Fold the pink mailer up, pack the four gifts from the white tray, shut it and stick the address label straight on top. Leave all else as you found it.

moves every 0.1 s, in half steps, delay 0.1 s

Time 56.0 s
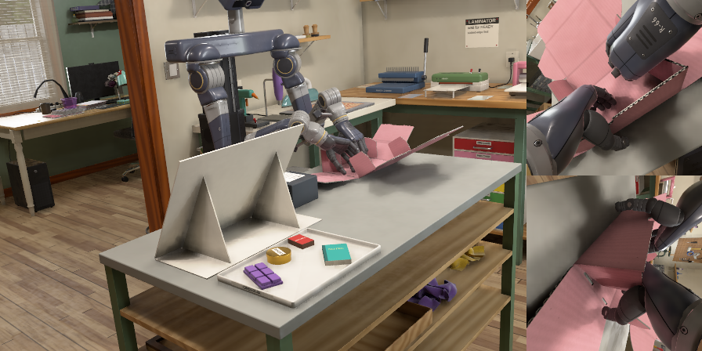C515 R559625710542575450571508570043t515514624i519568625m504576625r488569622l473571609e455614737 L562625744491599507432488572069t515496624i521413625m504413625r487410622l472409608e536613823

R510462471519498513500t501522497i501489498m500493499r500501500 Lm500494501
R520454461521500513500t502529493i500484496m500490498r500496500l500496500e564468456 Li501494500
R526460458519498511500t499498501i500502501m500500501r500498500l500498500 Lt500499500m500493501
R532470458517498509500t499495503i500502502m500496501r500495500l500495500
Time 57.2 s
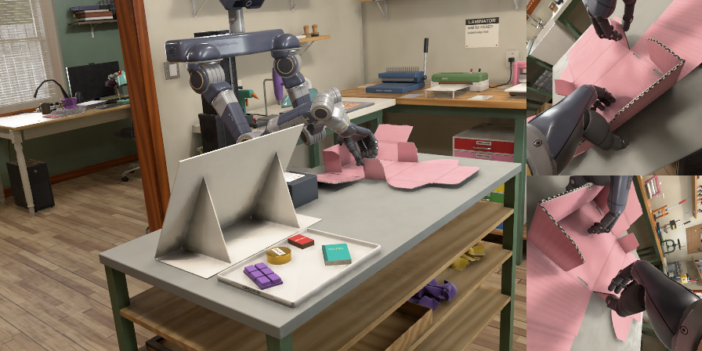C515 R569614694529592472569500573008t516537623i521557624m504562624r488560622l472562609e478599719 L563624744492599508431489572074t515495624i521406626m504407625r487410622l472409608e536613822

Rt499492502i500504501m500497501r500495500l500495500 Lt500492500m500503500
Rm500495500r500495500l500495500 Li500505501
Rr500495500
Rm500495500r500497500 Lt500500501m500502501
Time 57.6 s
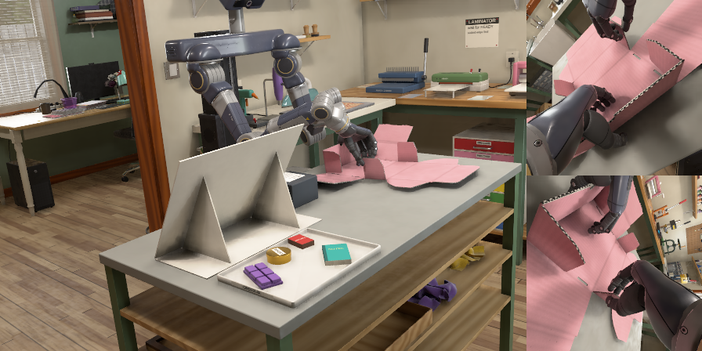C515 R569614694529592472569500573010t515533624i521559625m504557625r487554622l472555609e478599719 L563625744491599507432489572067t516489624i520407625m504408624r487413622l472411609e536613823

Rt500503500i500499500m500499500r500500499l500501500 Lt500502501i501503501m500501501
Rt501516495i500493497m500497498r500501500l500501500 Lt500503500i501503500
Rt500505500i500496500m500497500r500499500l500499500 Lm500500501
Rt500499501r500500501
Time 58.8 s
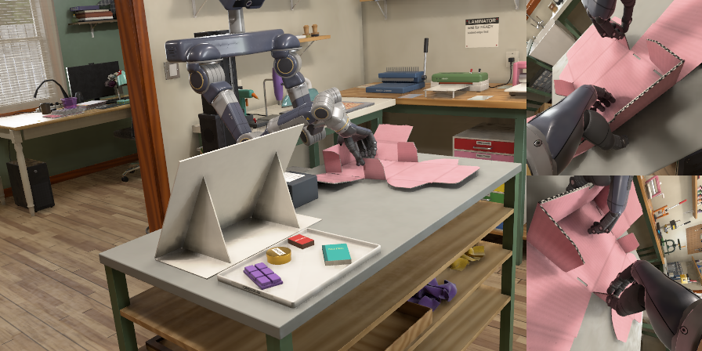C515 R569614695529592472569500573000t515537623i521552624m504553624r487551622l472553609e478599719 L563624744491599507432489572072t515494624i520406625m504408625r487413622l472411609e536613823

Rt500483501i500517500m500515501r499519499 Li501503500
Rt500490501i500511501m500509501r501512500
Rt500498500i500504500r501503500
Rt500502500i500500501m500501500r501499501 Lt500500501i501502501
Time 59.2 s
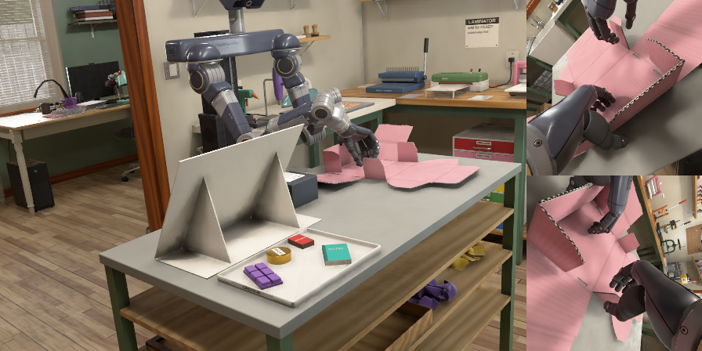C515 R569614695529592472569500573030t515523624i521568625m504568625r487570621l472570609e478599719 L563625744491599507432489572071t516493624i520406625m504408624r487413622l472411609e536613823

R504502498502498502500t500503500i500498500m500499500r500498501
R519504487509494510500
R531504476515492517500t500505500i500495500m500496500r500495500l500496500 Lt500497500i501504501
R534504472515492517500t500506499i500497500m500498500 Lt500493499i501506500m500502500
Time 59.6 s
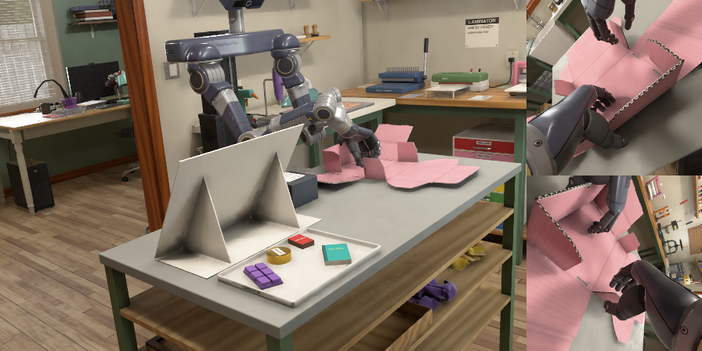C515 R571615693527593476567500574027t515526624i521568625m504568625r488569622l472570609e481596717 L563624744491599507432489572072t516494625i520406625m504408625r487413622l472411609e536613823

R533506474513492515500t500501500i500499500
R525506479509494512500t500504500i500495500m500495500r500496500l500495500
R517506483506498506500 Lm500501501
R510504491
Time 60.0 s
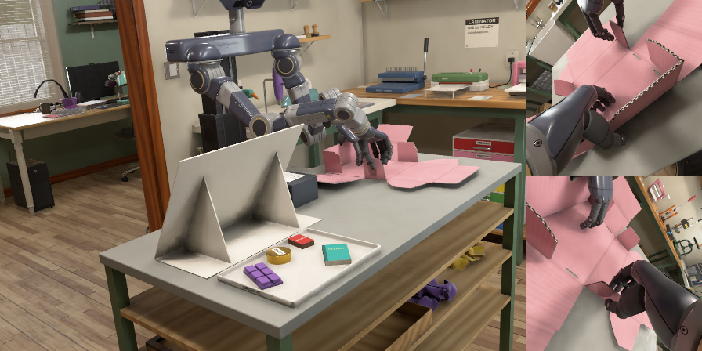C515 R578616688516598486563501578020t515529624i521565625m504565625r488564622l472566609e492580710 L563625743491599507432489572065t516488624i520407625m504409624r487413622l472411609e536613823

R502500498500500500500t500507498i500496499m500498499 Lt499501501i500504501
Rt499500500i500499500m500499500r500499500 Lt499502501i500503501m500500501
Rt500503499i500497499m500499499r500494500l500494500 Lt499503501
Rt500497501i500500501m500500501r500496500l500496500 Lt500502500i501502501
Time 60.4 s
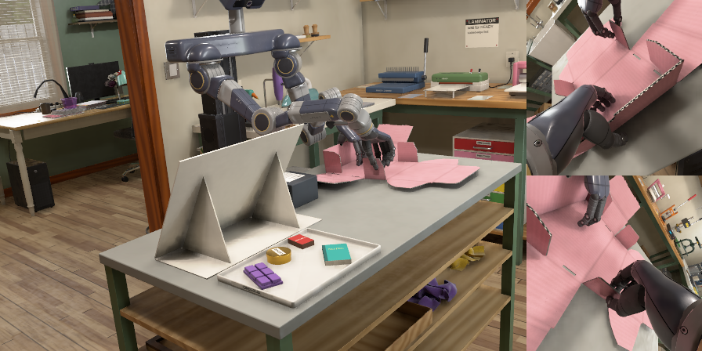C515 R579617687515598488562500578009t515535623i521559625m504560625r488561622l472563609e493577709 L563625744491599507432489572067t516490625i520407625m504408624r487413622l472411609e536613823

Rt500502501i500496500m500496500r500494500l501494500 Lt500502500m500500501
Rr500494500l501494500
Rt500504500i500494500m500495500 Lt500498500i501504500m500501501
Rt500505500i500495500m500495500 Lt500495500i501505500
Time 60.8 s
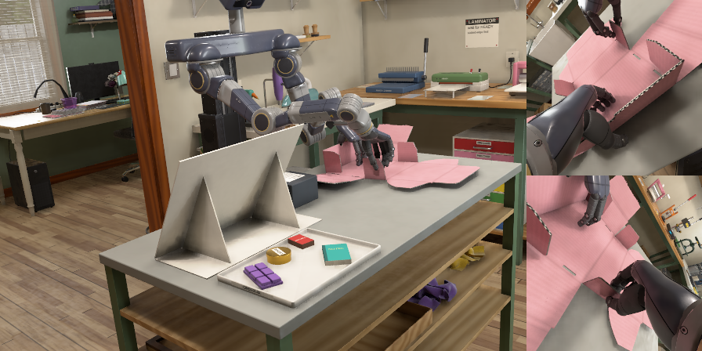C515 R579617687515598488562500578005t515536625i521556625m504557625r488553622l473555609e493577709 L563624744491599507432489572071t515493625i520406625m504408625r487413622l472411609e536613823

Rt500505500i500495500m500495500 Lt500494500m500502501
Rt500504499i500497499m500499500r500497500l500497500 Lt500496500m500501501
Rt501516494i499491496m500497498 Lt499500500i500503501
Rt503528486i499485492m500494496 Lt499502500m500500501
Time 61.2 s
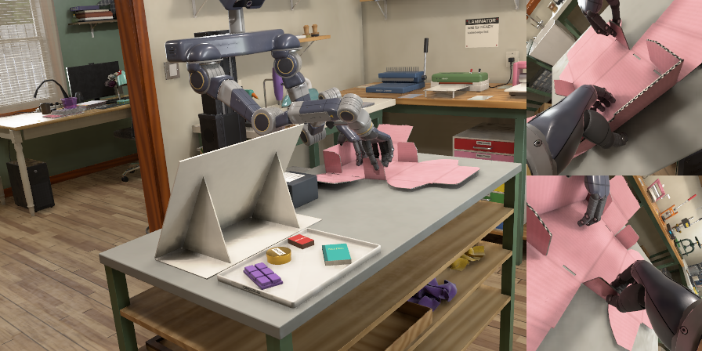C515 R579617687515598488562500578000t515538625i521553626m504553626r488551622l473552609e493577709 L563625744491599507432489572066t516489625i521407625m504408624r487413622l472411609e536613823

Rt504531483i499482491m501492495 Lt499503500i500502501
Rt504529485i498481491
Rt503529485i498479490m501490495r500498499l500499500 Lt500502500
R500500500
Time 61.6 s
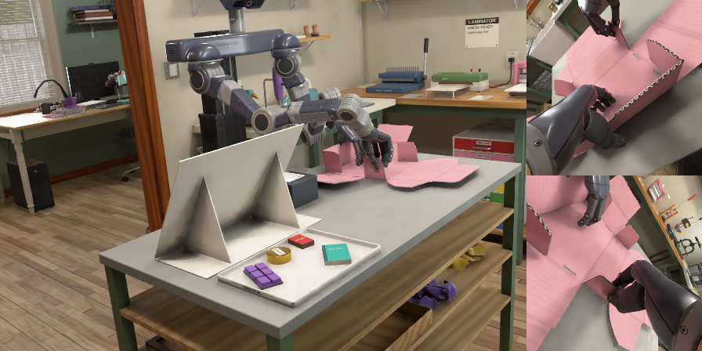C515 R579617687515598488562500578000t515542623i520554625m505554625r488549622l473550609e493577709 L563624744491599507432489572070t515492625i521407626m504408625r487413622l472411609e536613823

Lt500499500
R498500502 Lt500496500i500504500
R494496506496500496500 Lt500495500m500501500
R487490511491500490500 Lt500496500
R481486517489502487500 Lt500499500i500503500
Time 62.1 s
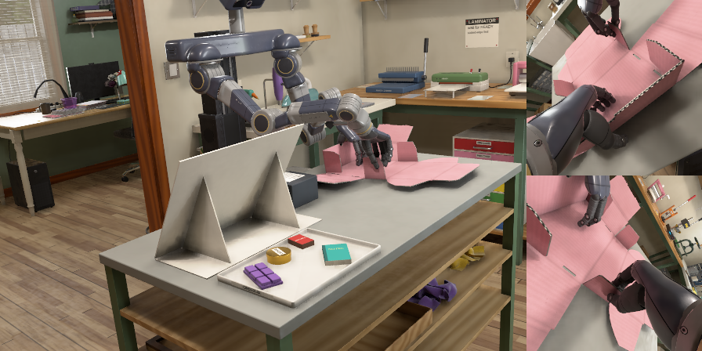C515 R578616688517598486562500578000t515541623i520553625m504553625r488548621l473549609e492579710 L563625744491599507432489572068t515491624i521407625m504408625r487413622l472411609e536613823

R475484521485502483500 Lt500501500i500502501
R470486528483502481500 Lt500502500m500500501
R466490530483502479500
R464496532483502479500 Lt500502500i501501500
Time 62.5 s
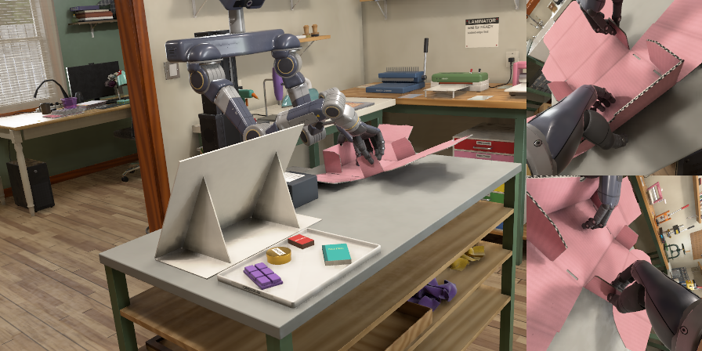C515 R574612691530592475564500577000t515541623i520553626m504553624r488547621l473549609e483593715 L563624744491599507432489572069t515491624i520407625m504408624r487413622l472411609e536613823

R464502532483504479500
R462510532483504481500
R464516532483502481500 Lm500499501
R464522532483502483500
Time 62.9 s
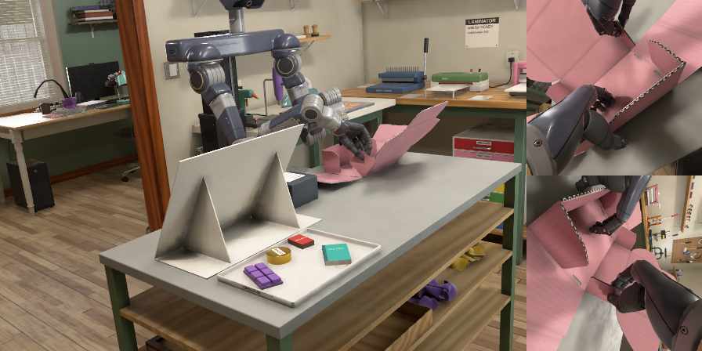C515 R567611697545580461566500575000t515541623i520553625m504553624r488547621l473549609e470605724 L563625744491599507432489572071t515494624i521408625m504409624r487413622l472411609e536613823

R466530530485502487500
R471534526489502489500
R479536519494502492500t504530484i499480491m500492496r500501502
R487532511
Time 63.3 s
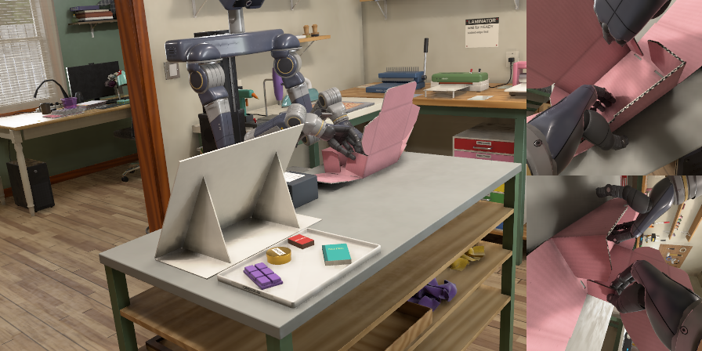C515 R561612702557565449567500574000t515540624i520552625m504553625r487546620l473549609e456613735 L563625744491599507432489572071t515494624i521408625m504409624r487413622l472411609e536613823

hold
hold
R500532500 L498516502508500508500
R500542500507502510500t503526488i499484493m501493497
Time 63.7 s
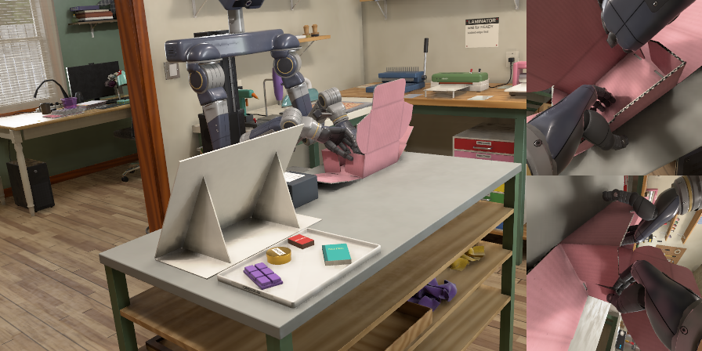C515 R560612704559561447567500574000t515540624i520552626m503553625r487546619l473549609e453614738 L563625744491599507432489572071t515494624i521407625m504408624r487413622l472411609e536613823

R498556500509502512500t502522490i500486494m501495497r500501502 L498516500511500509500
R498572498511502513500t502520492i500488495m501495498
R502588494513504515500t502518493i500489495m501496498 L500516500509500510500
R503598488t501517493i498491496m500497499 Lt500499500
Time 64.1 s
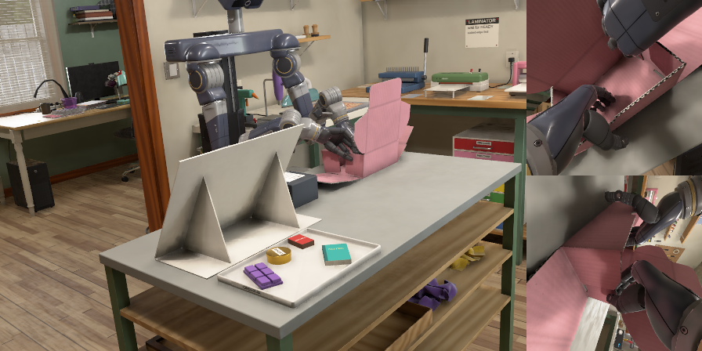C515 R560613705560559446568499574000t516539624i522551626m504552624r487545618l473549609e452614739 L562624744490599509432486572073t515494624i521406625m504406624r487413622l472411609e538612822

R507594480511502517500t501517494 Lt500496500i500503500m500504501
R509508489502500502500t501517494 L509506489502500502500i500503500m500506501
Lt500496500m500507501l501501500
Lm500504501r500501500
